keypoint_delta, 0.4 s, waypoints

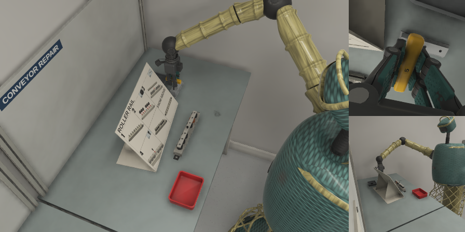R -30 1161 1155, 3 100 -1, 38 0 92, 16. Base. Camera 2128, -2 78 62, 100 2 0

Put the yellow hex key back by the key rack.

R499501500491500473512500525 B500500499
